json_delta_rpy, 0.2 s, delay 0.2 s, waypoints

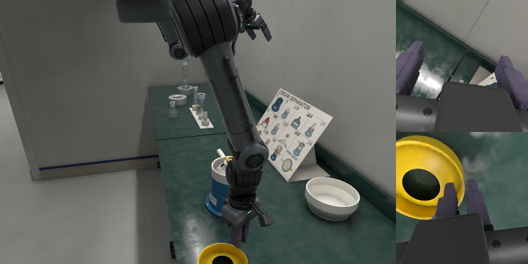R 176 -512 73, 0 0 -100, 86 50 0, 16. L 574 334 501, 61 25 -75, 40 -92 2, 94. Base. Camera -40 -1040 642, 18 89 -41, 98 -21 -2

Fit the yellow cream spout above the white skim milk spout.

{"right": {"position": {"x": 0.5, "y": 0.7, "z": -32.6}, "rotation": {"roll": -0.1, "pitch": -0.2, "yaw": 0.5}}, "left": {"position": {"x": 0.1, "y": 0.0, "z": 0.0}, "rotation": {"roll": 0.1, "pitch": -0.1, "yaw": -0.4}}, "base": {"forward": -0.2, "left": 0.4, "turn_left": 0.0}}
